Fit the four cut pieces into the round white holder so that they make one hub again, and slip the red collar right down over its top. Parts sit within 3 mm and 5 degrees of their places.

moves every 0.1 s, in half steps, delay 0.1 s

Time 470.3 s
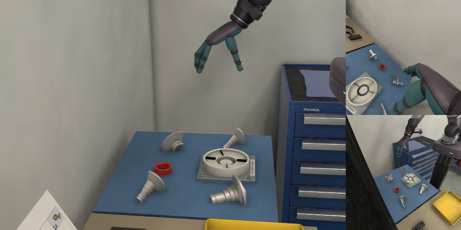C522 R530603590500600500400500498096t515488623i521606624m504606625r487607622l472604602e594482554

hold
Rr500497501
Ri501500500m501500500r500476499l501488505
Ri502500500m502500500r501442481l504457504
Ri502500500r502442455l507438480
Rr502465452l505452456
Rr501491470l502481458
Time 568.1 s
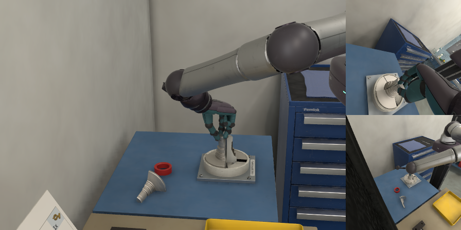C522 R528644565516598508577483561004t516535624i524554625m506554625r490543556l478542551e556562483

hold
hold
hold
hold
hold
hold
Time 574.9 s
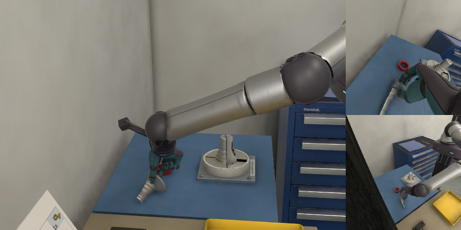C522 R482663542476597509533500595014t515533625i524562625m506562625r490540566l479539559e562576479

Rt500505500i500495500m500495500
Rt500505500i500494500m500495500
Rt500505500i500494500m500495500
Rt500506498i499497499m500497499r500500499
Rt501518493i498492496m499493496r500500497l500500498
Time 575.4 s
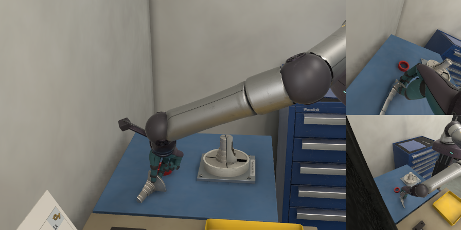C522 R482663542476597509533500595004t515537626i524556627m506556626r490540566l479539559e562576479

Rt503528486i497487493m499488492
Rt504530485i497485493m499486492r500500497l501500497
R502498502i497484493r500500497
Rr500500497l501500498
R502496502r500500497l500500498
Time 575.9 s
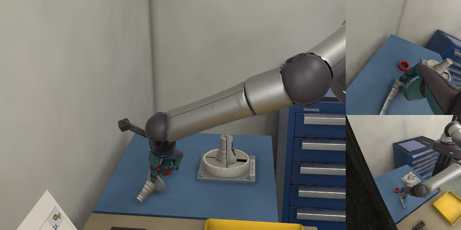C522 R482664542476597508533500595001t516540624i525555625m506556625r490540562l479539556e562576479

R502492502r500500497l500500498
R501484504
R503470507498502502500r500501497l500501498
R506456513494504501500
R514444532482510501500e480442509
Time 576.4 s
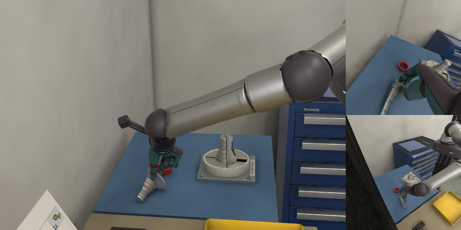C522 R482661542476597508533500594001t515539624i525555625m506556625r490540558l479540553e561575478

R521442553471518502500r500501499l500501499
R531448579459528502500
R537458596449534505500
R541470605444536508500r499502499l500501499
R543480607442538510500
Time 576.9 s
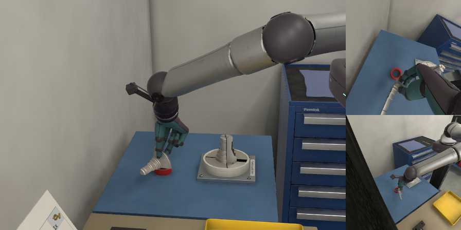C522 R487651555473595487549525584001t515539624i525555625m506556625r490541557l478541552e554557486

R545488606443538514500e439418641
R545494606443538516500e445436654
R545500606445538520500e456450663
R545506606446538525500e467462673
R548510604448538527500e478478679
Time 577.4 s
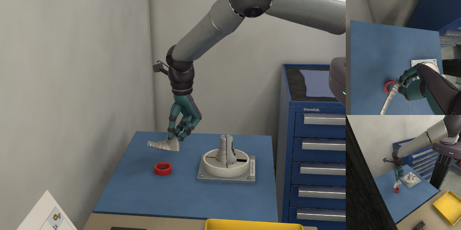C522 R495649577455579459563561549001t516539624i525555625m506556625r490543556l478542551e541539517

R548516604449538531500e490492680
R546524600453536532500
R543534593457534532500
R536544576465528529500
R528548555473522522500
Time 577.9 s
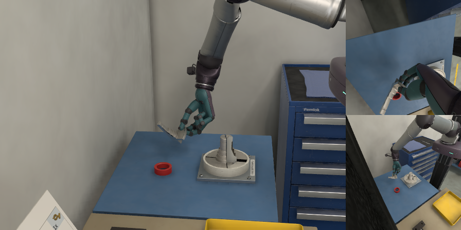C522 R504653598428549452554584506001t516539624i525555625m506556625r490543556l478542551e539538555

R518542531484514514500
R510530514t505530485i495484493
hold
hold
hold
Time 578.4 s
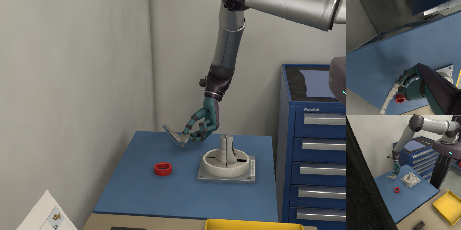C522 R506660604420539454547588493001t516539624i526555625m506556625r490543556l478542551e541546571

hold
R502498498500500502500
hold
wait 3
Ri494483492
R502496498
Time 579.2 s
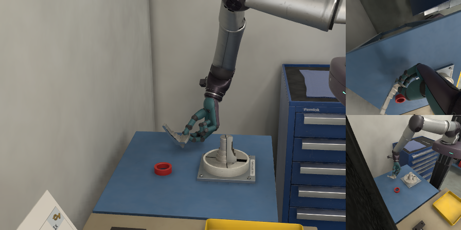C522 R506661604420538454546588493001t516539624i526554625m506556625r490543556l478542551e541546572

hold
hold
R502502498497502504500
R503508496493502507500i491484492e502518514
R503518496488504512500
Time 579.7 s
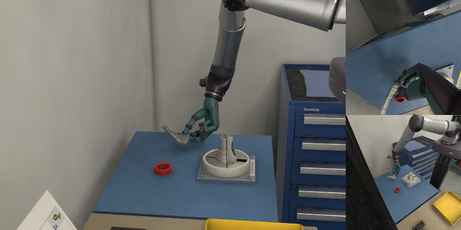C522 R506660604420538454546589493001t517538625i529552624m506556625r490543556l478542551e541546572

R505522497486504514500t505532484i494484492
R504522499488504512500i501486494m500490495
R504516499
R502510498t500530485i502484494m500492496
Ri500481492
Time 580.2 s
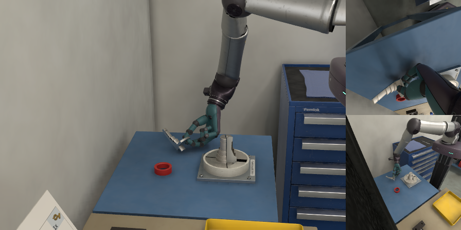C522 R506664603416528453539591485000t521540624i520557625m507552623r490543556l478542551e543552578

R503506496502500498500t497530485m499494497
R500508498507498497500t497523490i498486495m499496498
R504506499515496492500t498509497i495496498m499498499
R506502499524492487500t502501500i495504501m500498499
R509500495533488483500t502499499i498505500m501501499
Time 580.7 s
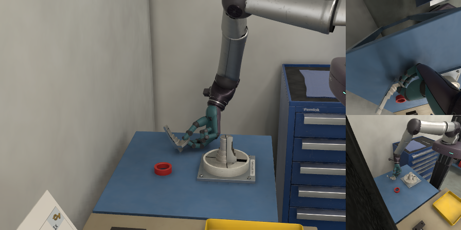C522 R507666603417530453540591488002t519537625i524554625m507554624r490543556l478542551e542552577

R511498494539486479500t502498499i498507501m501503499e476478418
R511498494542486478500i499504500e475480405
R509496491542486478500t500497499i500504500m500505500r500499501l500499501
R509498493537488479500t497497500m500505501r500499502l500500503
R509500495533490483500t496497500i501502500m499505501r500498506l500499504
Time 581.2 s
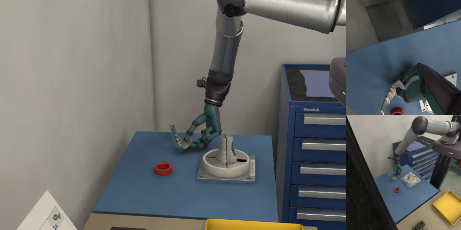C522 R509667602427554457552584516011t521533624i522561625m508557623r490542556l478542551e538547560

R512500500524494487500t496499500m499503501r500499504l501498506
R518500505515496492500i501500500
R523498509i501500500m499501501r501499503l501500502
R525498512t499499500i501501500m500502501l500500502
R528492514m500503501r500499503
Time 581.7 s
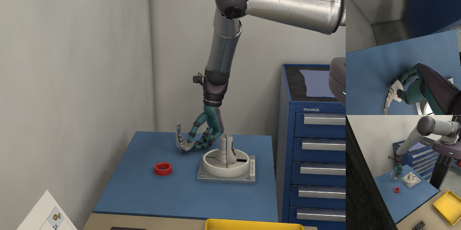C522 R512667602435567464559574532017t516531624i523563625m506562625r490540562l478540558e536546550

R530482516t499497500i500503500m500504500
R532466517r500500502l501499501e505478505
R530448516500498500500i500502500r500501501e507468495
R522430513502492498500r500501501
R513420510505482495500
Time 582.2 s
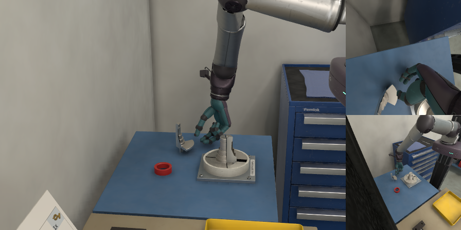C522 R518662606435567464559574533023t515528624i523566625m506566625r490540566l479539560e537543552

R501416506507464491500
R490422503512450486500
R480436497514438484500e504480456
R475450494519432482500e500494456
R475462494520428485500e498502455
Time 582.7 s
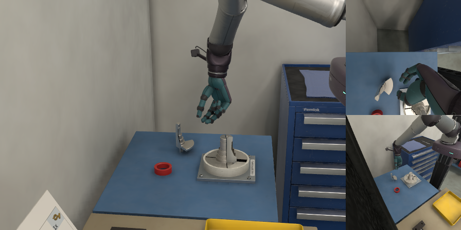C522 R518646607452574453552567553024t515528624i523566625m506567625r490540566l479539560e539534546

R475472494522428487500e499504453
R475480492524428489500
R475484490525430494500
R475488490525430496500
R477490491527430498500
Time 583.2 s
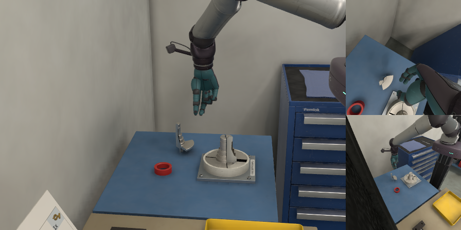C522 R514640605487586450520551583024t515528624i523566625m506567625r490540566l479539560e539534536

R479494489526428500500
R479496489526430504500e513474478
R479498489525430508500e515468492
R481500489525430510500
R481502489523428511500
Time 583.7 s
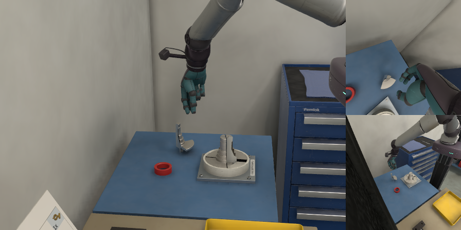C522 R509639604509594467472534590024t515528624i523566625m506567625r490540566l479539560e542529531

R485502490520432513500
R489502492516444512500
R493500495513460510500
R497502495509472507500
R499504496505476507500
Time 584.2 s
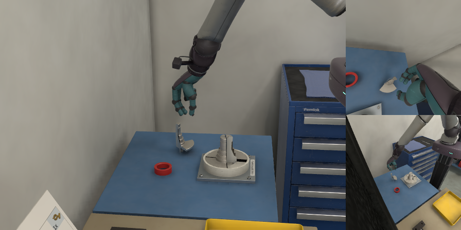C522 R506640602512598487432518571024t515528624i523566625m506567625r490540566l479539560e549515546

R499504496505476507500
R496498497505476507500
R492496497506466511500
R489498492508456515500
R485500492507446519500
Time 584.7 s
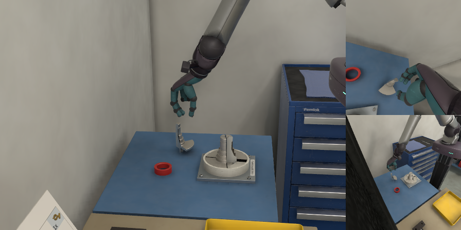C522 R505641602510599494419511558024t515528624i523566625m506567625r490540566l479539560e563509577

R483500491507442523500
R485504492505444521500
R491504493503454519500
R495504495502468514500
R499504496501482508500
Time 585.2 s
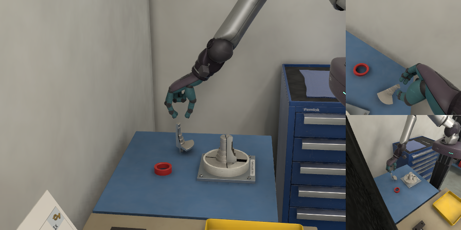C522 R501642601497600501402497522024t515528624i523566625m506567625r490540566l479539560e581519605

R501502496
hold
hold
hold
hold
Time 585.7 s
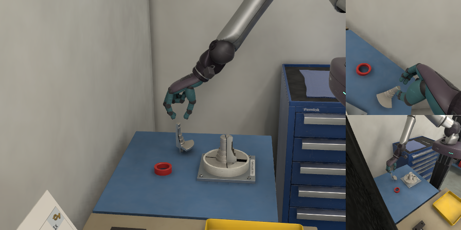C522 R500642601493600501401493514024t515528624i523566625m506567625r490540566l479539560e585523609

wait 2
R502502500500506500500
R500506500500512500500
R498514502500518500500
R495520503500522500500e480518499
R497526504500520500500
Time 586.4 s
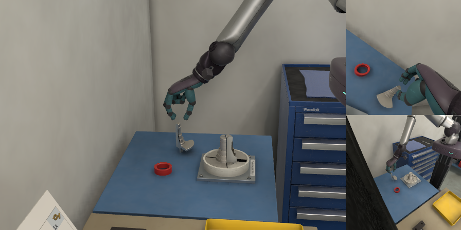C522 R500643601493600501402493520024t515528624i523566625m506567625r490540566l479539560e583523609

R498528502500514500500t500504500i500495500m500495500
R500524500
R500516500i500495500m500495500
R502508498t500503500i500495500m500495500
Ri500495500m500495500
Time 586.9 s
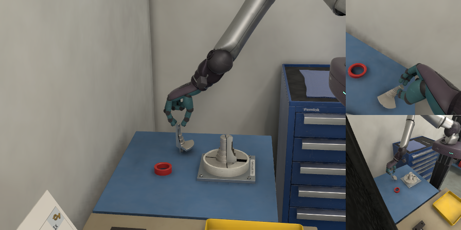C522 R499649602494600502405493529015t515531624i524561625m506562625r490540566l479539560e581528610

Rt500503501i500495500m500495500
Rt500503501i500495500m500495500
Rt500504500i500494500m500495500
Rt500503499i500499499m500499499
Rt500508497i499498498m500497498r500500499l500500499
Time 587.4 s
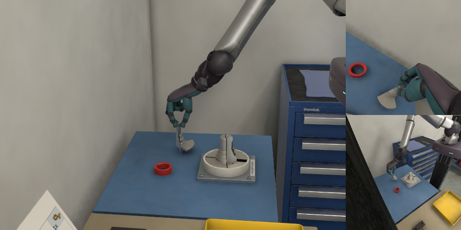C522 R499649602494600502405493529006t515534625i524554626m506555626r490540566l479539560e581529610

Rt501512496i499497498m500496497r500500497l500500497
Rl501500497
Rt501510497m499494497r500500497
Ri499495498r500500497l501501497
hold
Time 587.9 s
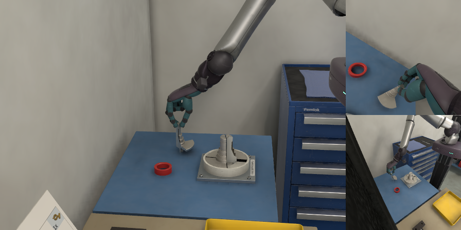C522 R499650602494600502405493529004t515536624i524554625m506555625r490540562l479539557e581529610

R500494498m500495498r500500497l500500498
R500488498r500500497l500500498
R500476498
R501464496500502500500
R498448484500504500500i499496499r499501498l500501498
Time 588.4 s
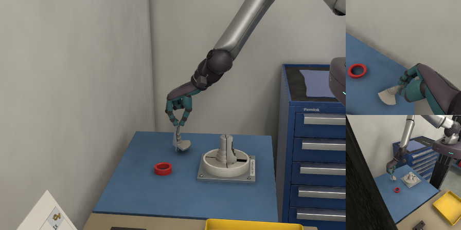C522 R499648602493600502405493529004t515536624i524554625m506555625r491540558l479540553e581528609

R497432467502506502500t501511496
R498416445502510502500t501513496i498495498m500494497
R503410426502514502500t501514495i498494497r500502499l500501499e494416428
R515414407501520504500
R529426397501526504500
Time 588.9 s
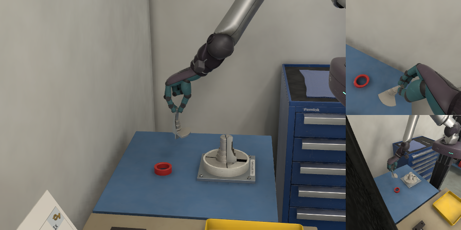C522 R498632592492600503407491536003t515536624i524554625m506555625r490542556l478541551e580513599

R548444394503530505500
R562458392503534505500
R578478396503536505500
R589492402503536505500e467492451
R599508413505536505500e453510461
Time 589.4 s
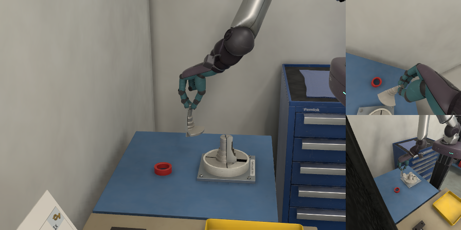C522 R510622569489599507419487557003t515536624i524554625m506555625r490542556l478541551e578501584

R608520425505536505500
R611532443506534503500
R611542459504530503500
R597548484504524503500e429566486
R578550503502518502500
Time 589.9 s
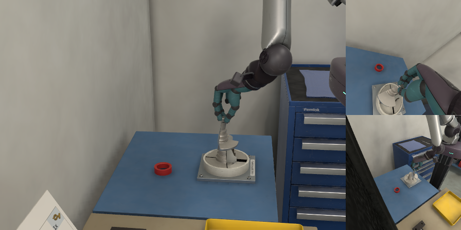C522 R532628555488598513436482574003t515536624i524554625m506555625r490542556l478541551e565506576

R544542520502512500500
R514532526
R498520526
R493512519
R494504511
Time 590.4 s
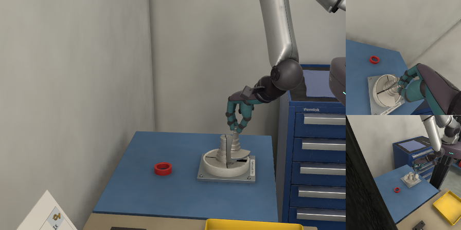C522 R539636560489598515441481579003t516537624i524554625m506555625r490542556l478541551e557517578

hold
hold
hold
hold
hold
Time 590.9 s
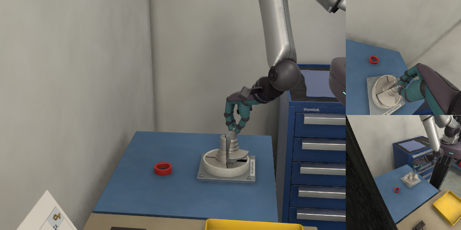C522 R538637560489598515441481578003t516537624i524554625m506555625r490542556l478541551e557517578

hold
R502500502498500498500
R499502506497498495500t500513495i499494498m500493496r500501500
R496506512495498493500
R493512517495496493500
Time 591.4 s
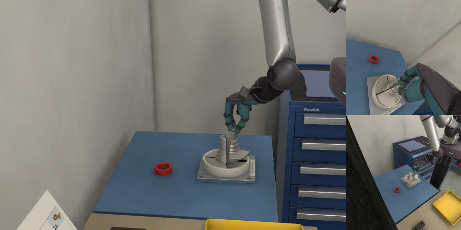C522 R538637561490599514440483578003t516537624i524554625m507555625r490543556l478541551e558517579

R493516517497498495500
R494518513497498495500
R497518508498500498500
R499516504
R500514502
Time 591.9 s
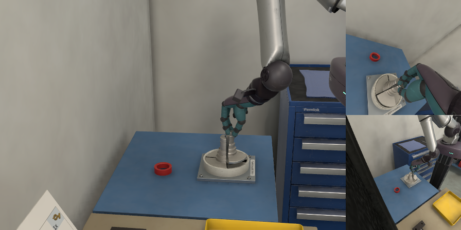C522 R536641564494599512439487578003t515536624i524554625m507555625r490543556l478541551e559518582

R500508500
hold
hold
R504498501
hold
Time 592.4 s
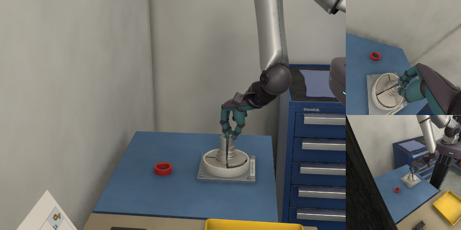C522 R536643564494599512439487578003t515536624i524554625m507555625r490543556l478541551e558520582

hold
hold
hold
R502498500
R502500500
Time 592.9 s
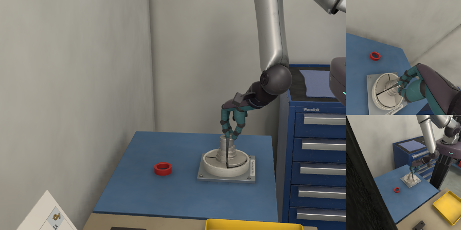C522 R536643564494599512439487578003t515536624i524554625m507555625r490543556l478541551e558520582

R502502500500502500500
R502504500500504498500
R502504500
R502504500500504498500
hold
